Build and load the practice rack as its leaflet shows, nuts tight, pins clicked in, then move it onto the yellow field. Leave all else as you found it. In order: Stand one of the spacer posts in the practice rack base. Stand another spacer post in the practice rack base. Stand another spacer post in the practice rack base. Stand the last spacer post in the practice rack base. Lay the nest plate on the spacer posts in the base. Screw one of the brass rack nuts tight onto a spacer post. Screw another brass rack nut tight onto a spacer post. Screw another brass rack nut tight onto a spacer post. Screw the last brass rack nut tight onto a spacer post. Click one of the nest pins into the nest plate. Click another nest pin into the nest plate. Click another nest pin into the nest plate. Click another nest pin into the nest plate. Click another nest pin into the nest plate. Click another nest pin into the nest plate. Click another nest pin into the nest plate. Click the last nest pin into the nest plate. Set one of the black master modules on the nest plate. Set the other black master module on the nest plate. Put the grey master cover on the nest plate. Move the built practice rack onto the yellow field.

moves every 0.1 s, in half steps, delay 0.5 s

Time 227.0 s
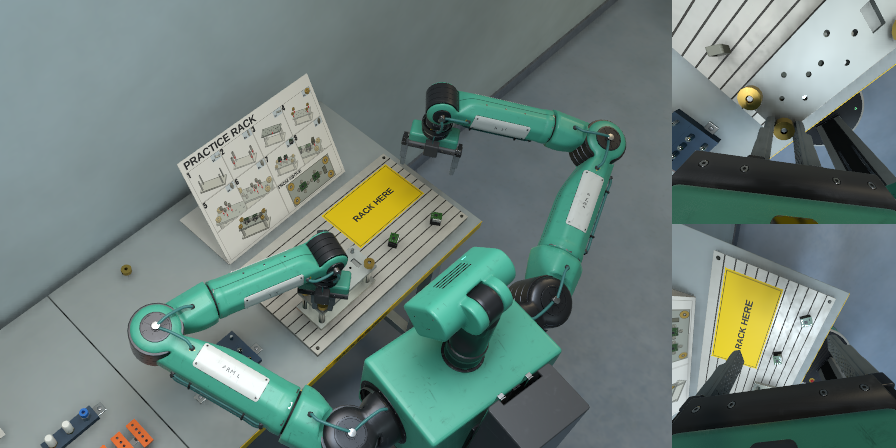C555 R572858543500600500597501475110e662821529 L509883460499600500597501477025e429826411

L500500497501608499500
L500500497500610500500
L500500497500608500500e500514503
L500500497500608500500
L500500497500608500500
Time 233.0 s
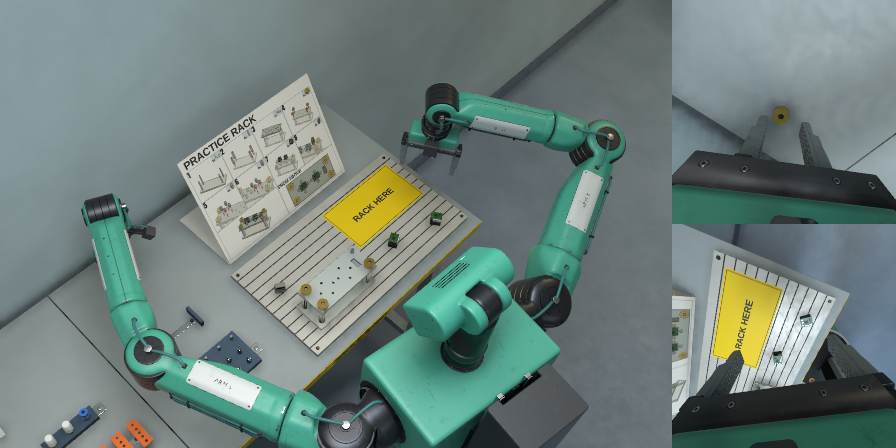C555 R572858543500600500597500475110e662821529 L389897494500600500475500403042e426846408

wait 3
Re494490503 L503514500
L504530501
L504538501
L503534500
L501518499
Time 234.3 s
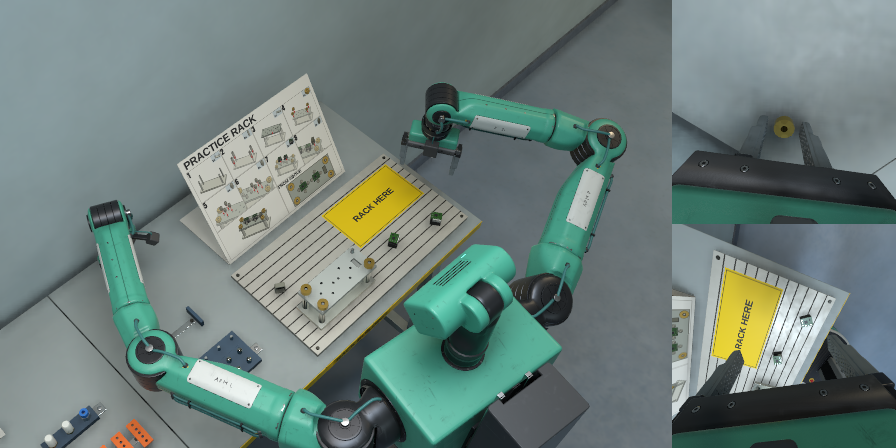C555 R572858543500600500597500475110e662820529 L390904495500600500474500403042e426848409

L500498497500500500460
L501498499500500500475
L501494499
L501474499
L501448499
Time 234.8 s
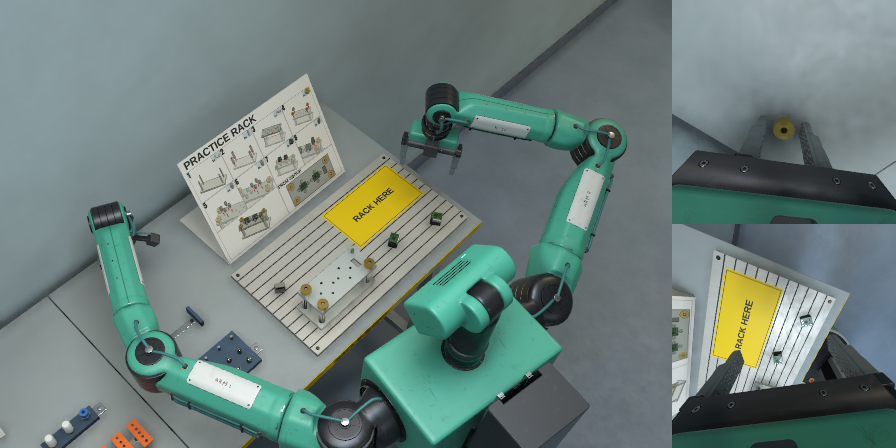C555 R572858543500600500597500475110e662820529 L390905495500600500474500403032e426849408

L503420497
L503398497
L504388498500498500500
L514394499500494500500
L547418499500482500500
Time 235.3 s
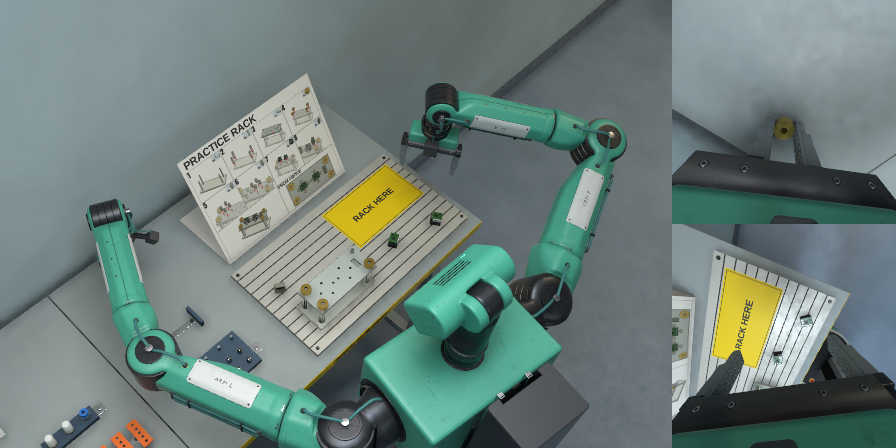C555 R572858543500600500597500475110e662820529 L389901495500600500474500403025e426848409

L579444499500468500500
L599472498500460500500
L609492499499456499500
L612500499500456497500
L613500501501456499500
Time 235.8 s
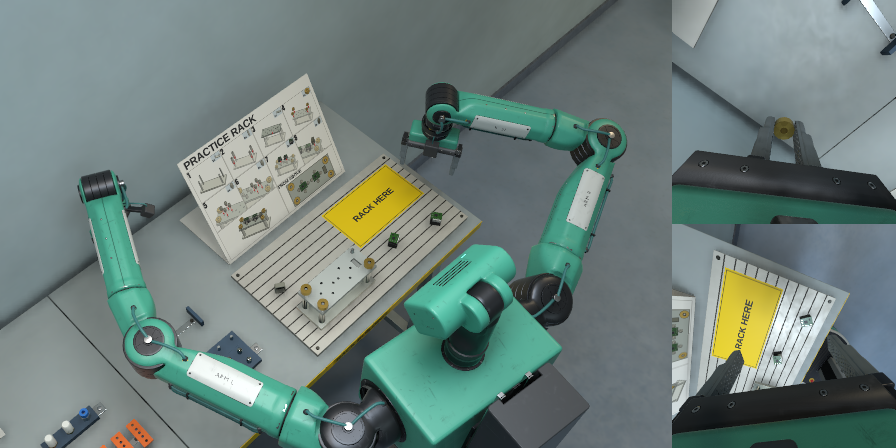C555 R572858543500600500597500475110e662820529 L392875495500600500478500402025e427836409

L613500501500454500500
L613500501499454499500
L612500502500456497500
L613500501500456497500
L612500499500456500500
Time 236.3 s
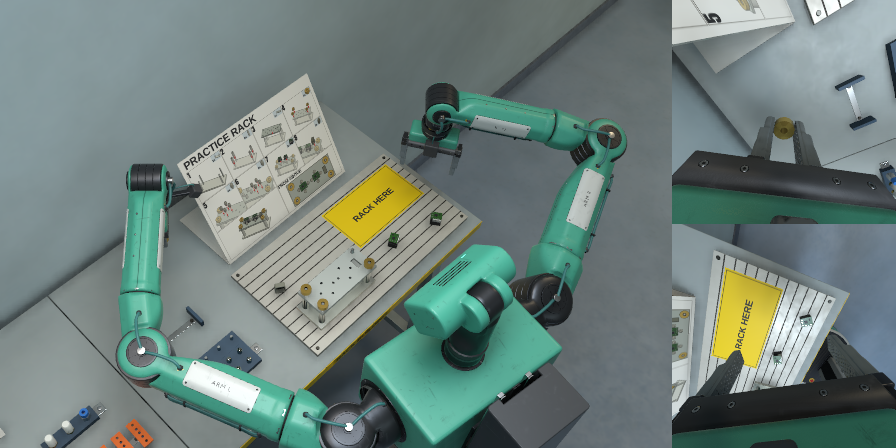C555 R572858543500600500597500475110e662820529 L420870495499600500516501401025e425834404

L612498499500454500500e516490533
L612498502499456499500
L610498501499456499500
L610500501500456500500
L612498499501454499500
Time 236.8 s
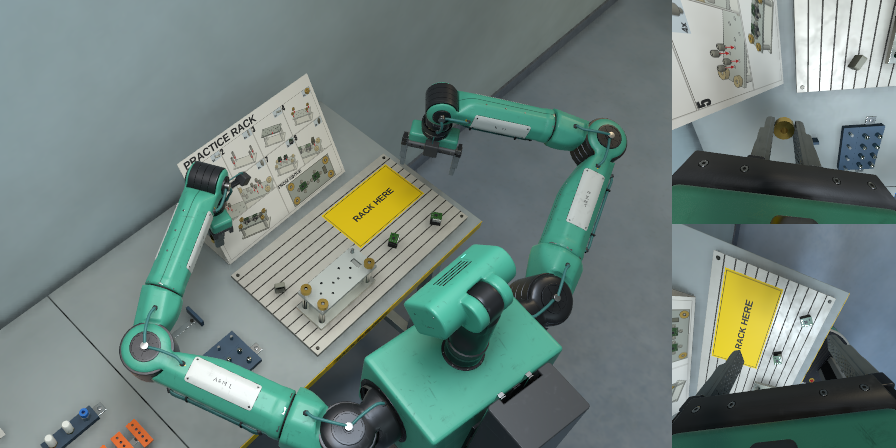C555 R572858543500600500597500475110e662820529 L450870496500600500556500417025e426835407

L612498499501454499500
L609496499500456500500
L609498499500456500500
L609498499500456500500
L609498499500456500500
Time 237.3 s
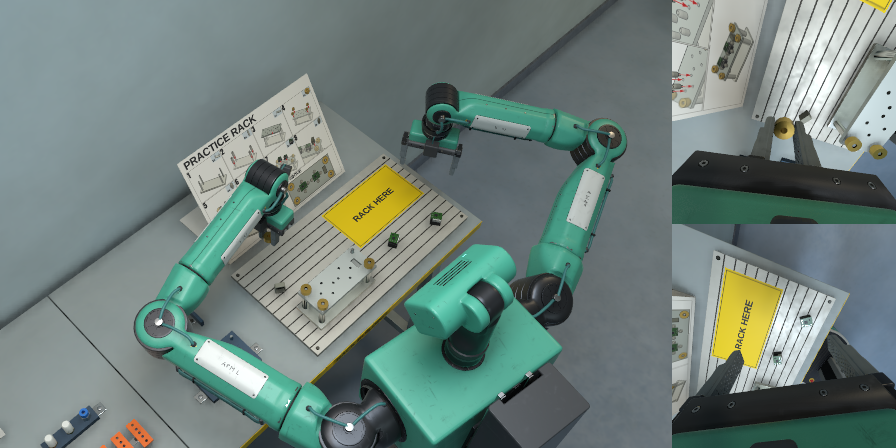C555 R572858543500600500597500475110e662820529 L481870497499600500585500447025e431833418

L603498500500458500500
L581504498501466499500
L552510496501478499500
L524508498501490499500
hold
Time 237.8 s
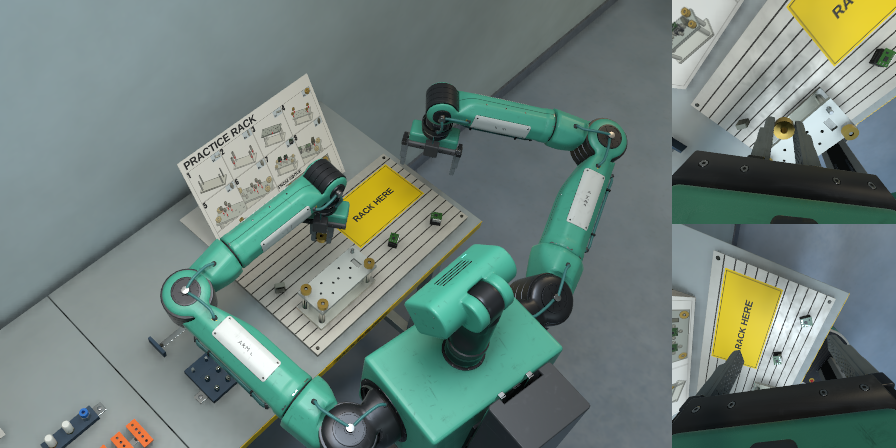C555 R572858543500600500597500475110e662820529 L511870497499600500599501487025e442830433

hold
L500498497500500500500
L500502497
L500512494
L500524494
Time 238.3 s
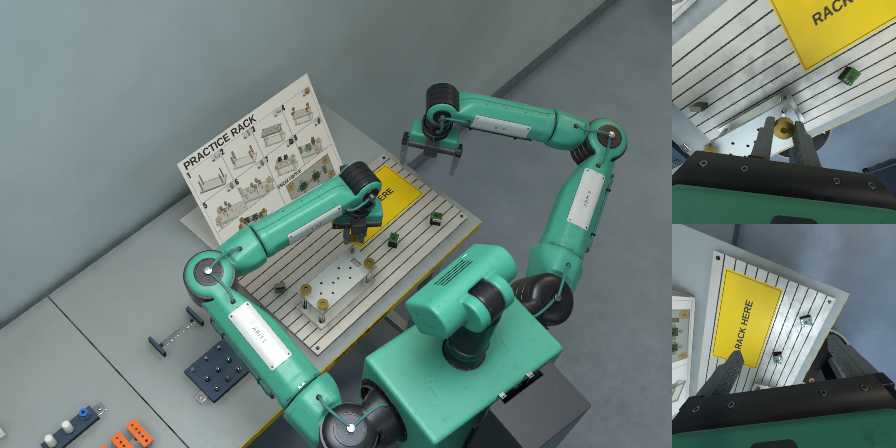C555 R572858543500600500597500475110e662820529 L527872497500600500600500509025e452828443

L500530494
L500530497
L500522497
L500516497
L500514497
L500512497
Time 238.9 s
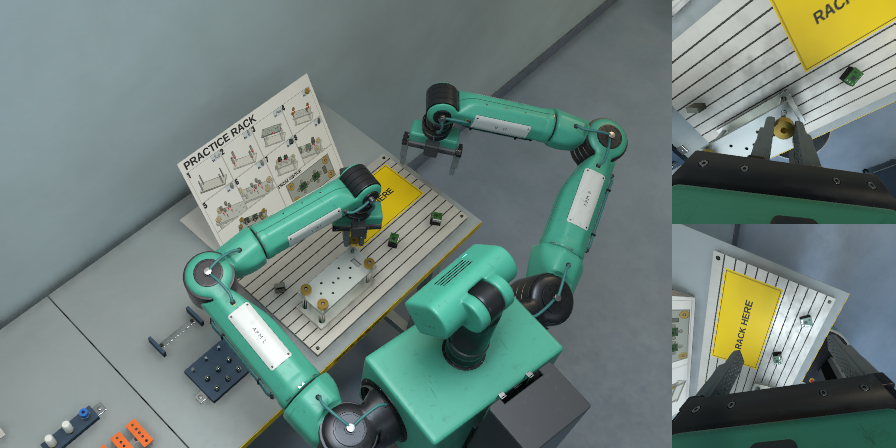C555 R572858543499600500597501475110e662820529 L527875497500600500600500509025e452830443

L500506497
hold
hold
L500502497500542500500
L500502497500586500500
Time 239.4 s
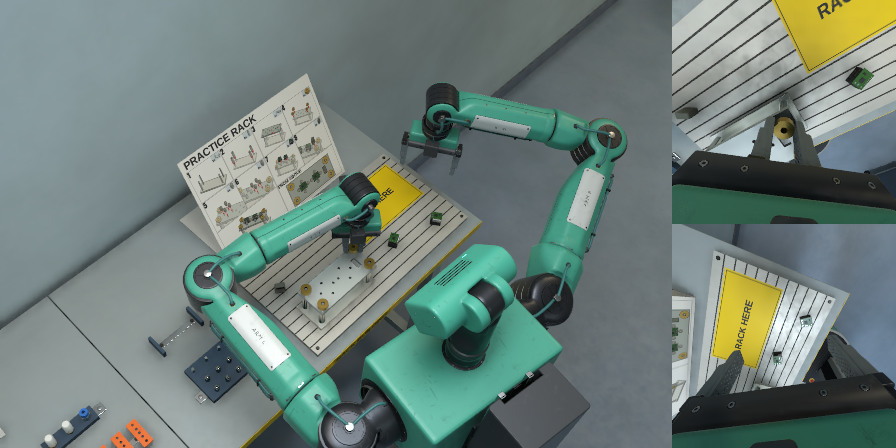C555 R572858543500600500597501475110e662820529 L527881497500600500600500509025e451833443

L500502497500602500500
L500502497501604499500
L500502497501604499500
L501502499500606500500
L501502499500604500500
L501502499499604499500
